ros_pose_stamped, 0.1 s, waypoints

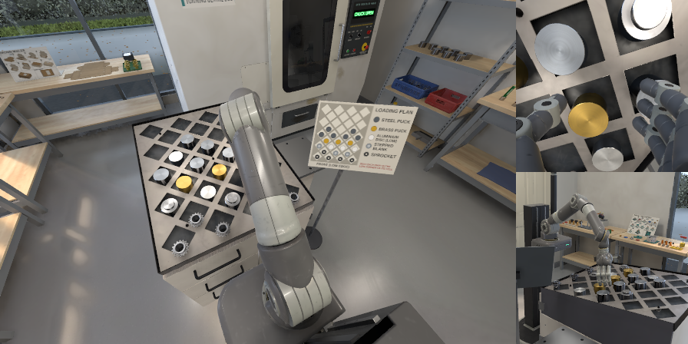R 751 -186 126, 19 1 -98, 40 -91 7, 98, tips 0 -61 176, 30 59 178, 0 61 179, -30 58 178. Base. Head -27 48. Camera 10 121 798, 60 -31 -74, -45 -89 0
pose: {position: {x: 0.7515, y: -0.1860, z: 0.1263}, orientation: {x: 0.974, y: 0.207, z: 0.095, w: 0.014}}
gripper: {position: 0.0983}
thumb: {thumb_x: 0.0000, thumb_y: -0.0609, thumb_z: 0.1759}
index: {index_x: 0.0303, index_y: 0.0589, index_z: 0.1781}
middle: {middle_x: 0.0000, middle_y: 0.0607, middle_z: 0.1786}
ring: {ring_x: -0.0303, ring_y: 0.0580, ring_z: 0.1779}
base: {forward: 0.0000, left: 0.0000, turn_left: 0.000}
head: {pan: -0.472, tilt: 0.834}

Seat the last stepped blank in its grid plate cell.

pose: {position: {x: 0.7992, y: -0.1864, z: 0.1329}, orientation: {x: 0.978, y: 0.167, z: 0.128, w: 0.011}}
gripper: {position: 0.0982}
thumb: {thumb_x: 0.0000, thumb_y: -0.0617, thumb_z: 0.1758}
index: {index_x: 0.0303, index_y: 0.0594, index_z: 0.1782}
middle: {middle_x: 0.0000, middle_y: 0.0592, middle_z: 0.1787}
ring: {ring_x: -0.0303, ring_y: 0.0591, ring_z: 0.1778}
base: {forward: 0.0002, left: 0.0000, turn_left: 0.001}
head: {pan: -0.460, tilt: 0.827}
